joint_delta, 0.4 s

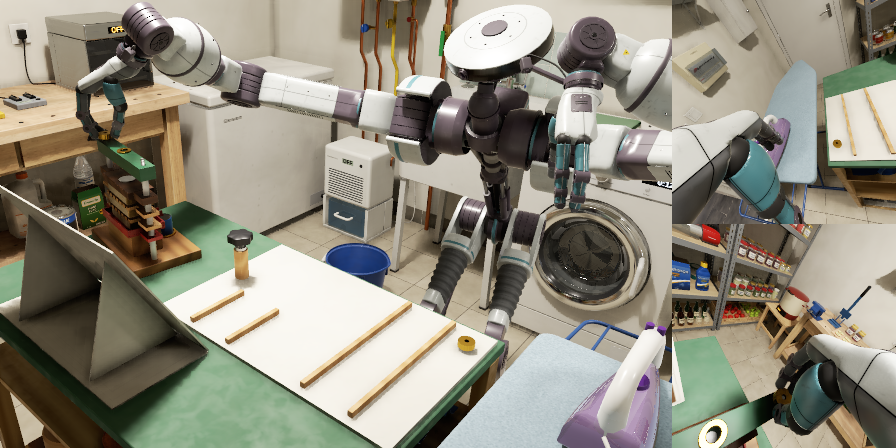R joints 146 74 -83 87 56 -106 69, 708 -700 266, 2 1 -100, 36 -93 0, 22, tips 21 37 153, 34 79 154, 8 80 154. L joints 151 65 -70 136 91 -112 86, 515 252 285, 0 0 -100, -94 -34 0, 119, tips 21 14 152, 30 -130 154, 6 -130 154. Torso joints 281. Camera 1583 394 684, -78 -44 -44, -50 87 3

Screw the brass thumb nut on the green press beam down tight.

R480542537511580626258503t501498500i500501500m500502500 L499500500500500501499500
